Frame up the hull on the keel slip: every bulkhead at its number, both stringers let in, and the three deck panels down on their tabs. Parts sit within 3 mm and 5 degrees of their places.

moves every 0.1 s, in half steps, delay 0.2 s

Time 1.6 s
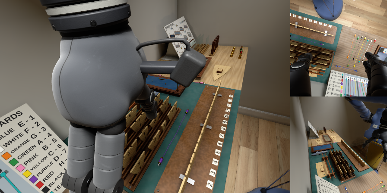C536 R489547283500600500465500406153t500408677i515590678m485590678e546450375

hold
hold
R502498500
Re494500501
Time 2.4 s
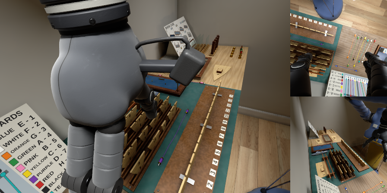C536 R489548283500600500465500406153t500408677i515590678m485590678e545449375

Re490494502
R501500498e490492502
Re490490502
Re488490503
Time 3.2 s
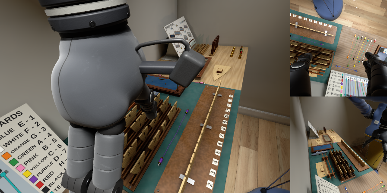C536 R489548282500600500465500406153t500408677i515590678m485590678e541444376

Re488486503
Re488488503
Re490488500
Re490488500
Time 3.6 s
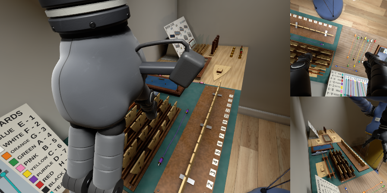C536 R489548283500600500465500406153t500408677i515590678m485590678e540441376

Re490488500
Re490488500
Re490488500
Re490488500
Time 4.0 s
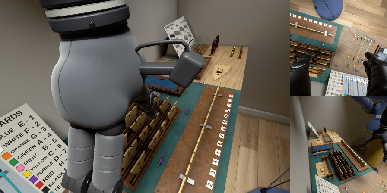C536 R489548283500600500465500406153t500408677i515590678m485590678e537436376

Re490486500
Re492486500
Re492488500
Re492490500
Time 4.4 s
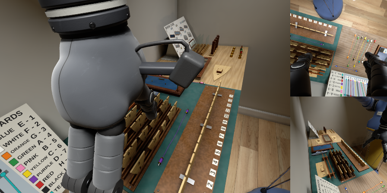C536 R489548283500600500465500406153t500408677i515590678m485590678e536434376

Re491488498
Re491486498
Re493486498
Re493488498
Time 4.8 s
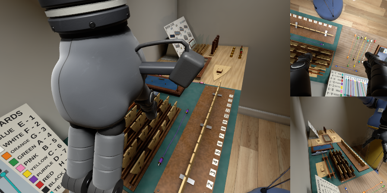C536 R489548282500600500465500406153t500408677i515590678m485590678e534429375

R501496498e494492500
R501496498e496492499
Re496496499
hold
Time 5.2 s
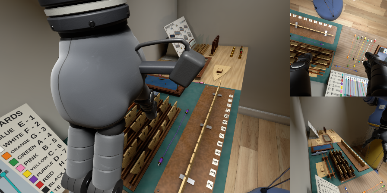C536 R489548282500600500465500406153t500408677i515590678m485590678e533427375

Re498496500
Re498498499
R501494498
hold
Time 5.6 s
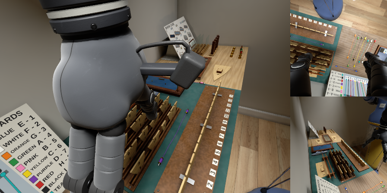C536 R489548282500600500465500406153t500408677i515590678m485590678e532426375

hold
hold
R514504513500502500500
R528512528500504500500
R542522545500506500500
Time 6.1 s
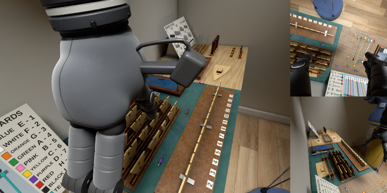C536 R489548282500600500465500406153t500408677i515590678m485590678e532425375

R549528558500508500500e518514564
R559532570500508500500
R565534577500510500500
R569536578500510500500
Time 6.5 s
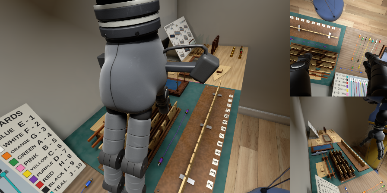C536 R497552292500600500461500408153t500408677i515590678m485590678e535428385

R567536578502510500500e535522582
R562534573502510500500e535518574
R556530566501508498500e533520568
R551526557501508498500e532520560
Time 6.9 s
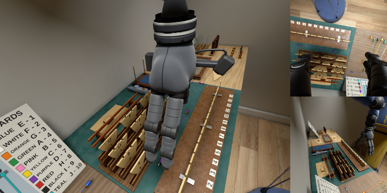C536 R510560309499600499455499411153t500408677i515590678m485590678e541432403

R545524549500506500500e532518554
R537520540500506500500
R532514535
R523510525501504498500
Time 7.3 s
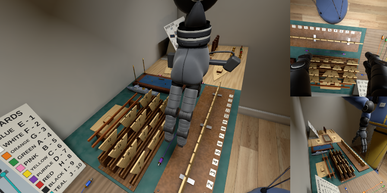C536 R521567322499600499449499414153t500408677i515590678m485590678e548436416

R517508518
hold
R504500501
hold
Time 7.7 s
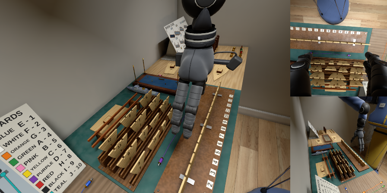C536 R526570328500600500447500415153t500408677i515590678m485590678e552438422

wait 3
R501496496
R501494496
hold
hold
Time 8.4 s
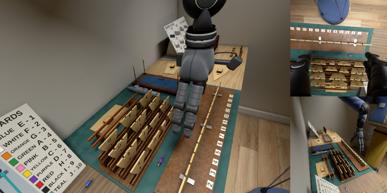C536 R526570329500600500447500415153t500408677i515590678m485590678e552438422

hold
R485502508500486500500t500508500i500492500m500492500
R465508517498470500500t500512500i500488500m500488500
R445514528496456501500t500511500i500489500m500489500
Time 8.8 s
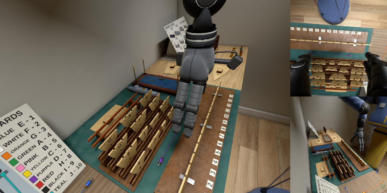C536 R525570329500600500450500413153t500410677i515588678m485588678e553438422

R435520535496448499500t500509499i500490499m500490499e510500514
R429520538496442499500t500507500i500489500m500489500e503496503
R425518539496440501500t500506500i500489500m500489500e500496498
R425518539496440501500t500506500i500488500m500488500e497496495
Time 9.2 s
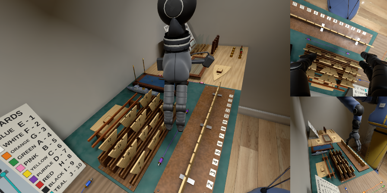C536 R514574336502600497479498402130t500423677i515575678m485575678e554438424

R427520539496440501500t500507500i500489500m500489500
R425518539496440501500t500507500i500489500m500489500
R426520541496440501500t500508500i500488500m500488500
R425522539496440501500t500508500i500488500m500488500e477496467
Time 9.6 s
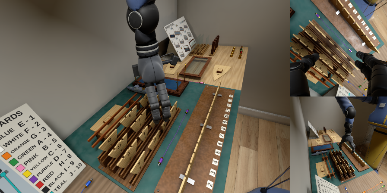C536 R498578344504600495524494403108t500431677i515561678m485561678e553437422

R427520537496440501500t500509500i500488500m500488500
R430518534496444501500t500509500i500488500m500488500
R438518534496450501500t500510500i500488500m500488500e477524467
R449522527499456502500t500509500i500488500m500488500e482536476
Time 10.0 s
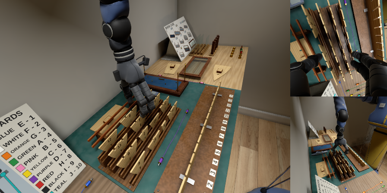C536 R482583353507600494563491423084t500441677i515547678m485547678e548436416

R464526519499464502500t500511500i500488500m500488500e484538477
R478526510499478502500t500511500i500487500m500487500e490538486
R491522504500490502500t500512500i500487500m500487500e495534495
R500510500t500512500i500488500m500488500e498522499
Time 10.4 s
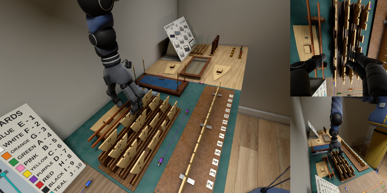C536 R471588359509599494583489445058t500453677i515533678m485533678e544441410

R501500498t500513500i500494500m500494500e497510497
Rt500513500i500495500m500495500
Rt500513500
Rt500503499i500496499m500496499
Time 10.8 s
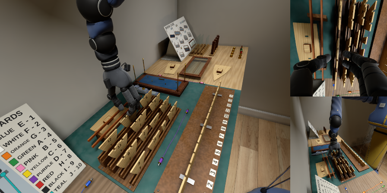C536 R471591359509599494584489447028t500470677i515520678m485520678e544445410

Rt500511496i500491497m500491497
R501500498t500504499i500498499m500498499
R501508498t500510497i500495498m500495498
R503520497t500499502i500505502m500505502
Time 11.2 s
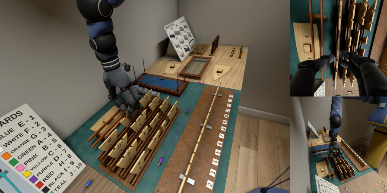C536 R471591359509599494584490447013t500479675i515514677m485514677e544445410

R504526499
R504528499t500497502
R502522500i500502500m500502500
R502514500
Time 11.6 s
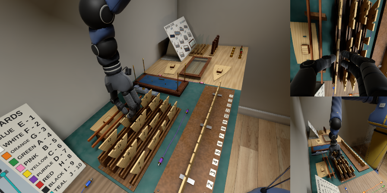C536 R471596359509599494584489447015t500480676i515517678m485517678e543448409

R502506500
hold
hold
hold
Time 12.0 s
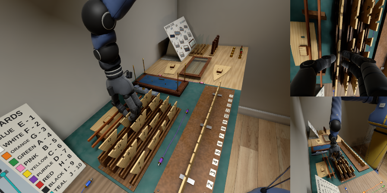C536 R471599359509599494584489447016t500480676i515518678m485518678e543450409

Rt500505500i500495500m500495500
hold
Rt500505500
Rt500505500i500495500m500495500
Rt500505500i500495500m500495500
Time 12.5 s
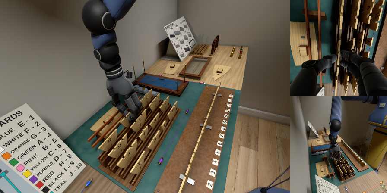C536 R471599359509599494584490447008t500484676i515515678m485515678e543451409

Rt500505500i500495500m500495500
Rt500504498i500497498m500497498
Rt500514493i500490495m500490495
Rt500523487i500483491m500483491
Rt500525486i500480491m500480491
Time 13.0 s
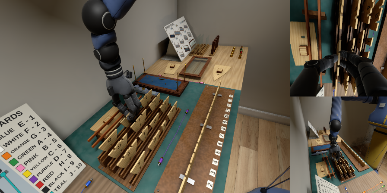C536 R471599359509599494584490447002t500487677i515511678m485511678e543450409

R501486496
R503468495
R501444498500506500500
R502424500500520500500
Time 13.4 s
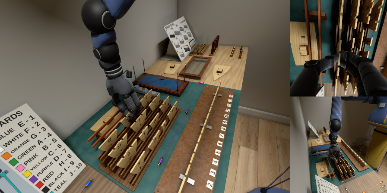C536 R471598359509599494584490447000t500489676i515511677m485510677e543450409

R522420497500534498500
R557436496500546498500e540476560
R589458494500554500500e554490577
R610480493500558500500e562512581
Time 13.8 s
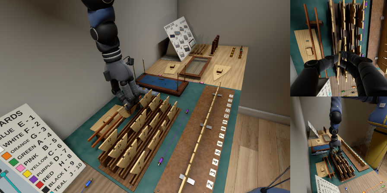C536 R476582359507599492570490429000t500489676i515511677m485510677e550441419

R620498493500560498500e563524579
R621504490500560498500e565528577
R619502491500558498500e565530570
R621502490498558499500
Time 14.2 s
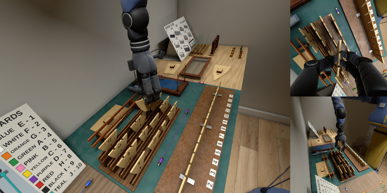C536 R497580358503600491539490408000t500489676i515511677m485510677e560442432

R619498491498558499500
R620500493500558498500e559520553
R612500495500554498500
R601500493500548498500
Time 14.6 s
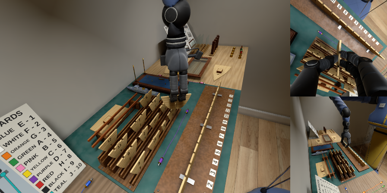C536 R525580357498599490492490401000t500489676i515511677m485510677e577449449

R589502492500544498500e541518531
R577502493500538498500e533512525
R565506494500532498500e527514518
R550516496500526498500
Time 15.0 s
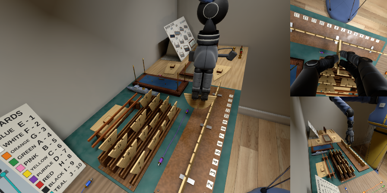C536 R543581357495599491463489408000t500490675i515511678m485511678e584452455

R532520496500520498500t500522488i500480490m500480490
R518524498
R506516499
R501508498
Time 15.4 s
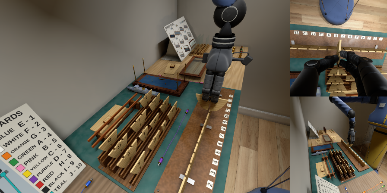C536 R552585356494599491447489416000t500490675i515511678m485511678e588456457

hold
hold
hold
R504500499500500502500
R504502501
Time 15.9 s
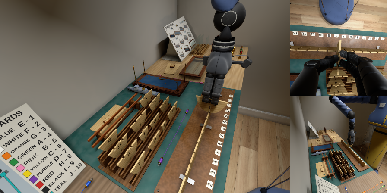C536 R552587356494599491447489416000t500490675i515511678m485511678e588458457

R504510501500500502500
R502516500
R501524498
R501526498
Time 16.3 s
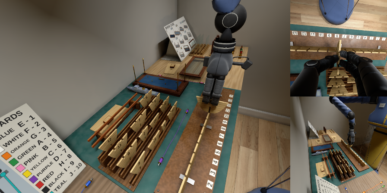C536 R553588357493599491447489416000t500490675i515511678m485511678e589459458

R501526498
R501520498e504512501
hold
R499500496
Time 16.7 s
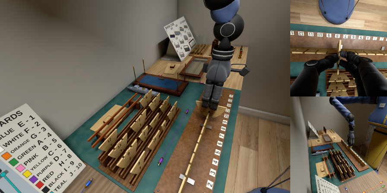C536 R553594357493599491447489416000t500490675i515511678m485511678e589463457

hold
R501498498
R501498498
hold
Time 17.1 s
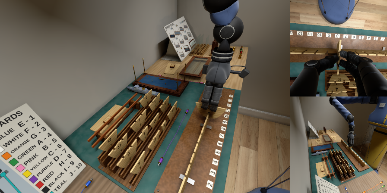C536 R553595357493599491447489416000t500490675i515511678m485511678e588464457

Rt500521489i500479490m500479490
R501502498498500500500
R501504498
R501508498
R501508496
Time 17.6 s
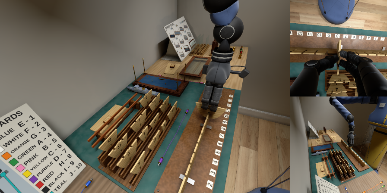C536 R553596357493599490447488416000t500490675i515511678m485511678e590464458

hold
hold
hold
Rt500511495i500489495m500489495
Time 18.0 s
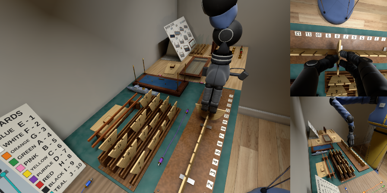C536 R553597357493599490447488416000t500490675i515511678m485511678e589465457

Rt500499500i500499500m500499500
Rt500499500i500501500m500501500
Rt500498500i500503500m500503500
Rt500497500i500504500m500504500
Rt500494500i500506500m500506500
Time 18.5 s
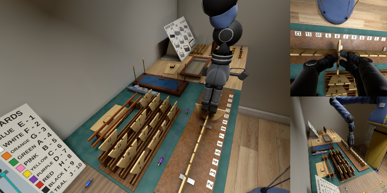C536 R553597357493599490447488416002t500487676i515512678m485512678e589465457

hold
Rt500496501i500503500
hold
hold
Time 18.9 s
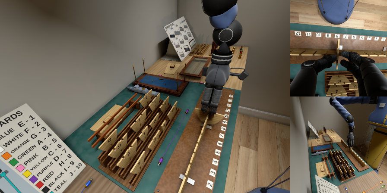C536 R553597357493599490447488416013t500482676i515517678m485517678e589465457

R500488498t500499500
R500468498502496500500
R487458505502484500500
R463462516500466500500e503460505
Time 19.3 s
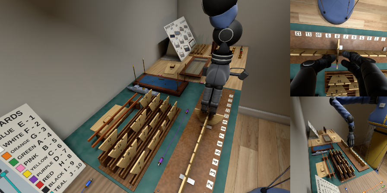C536 R552596357493599490447488416016t500480677i515518678m485519678e589464457

R439474530500450500500e500462502
R425488537500444500500e495472497
R417496539500442500500e485474491
R415496540502442500500
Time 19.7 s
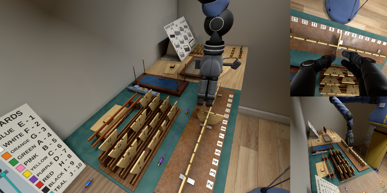C536 R543589361496599489473488404016t500480676i515518678m485519678e588456458

R415496540502442500500
R417496539502442500500
R419498539500442502500e465478474
R419498539500442502500
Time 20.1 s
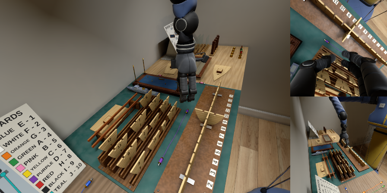C536 R527589369501599489510489401016t500480676i515518678m485519678e584452454

R419498539502442501500
R419496539502442501500
R424496535502446501500e452480456
R432496532502452501500e454480458
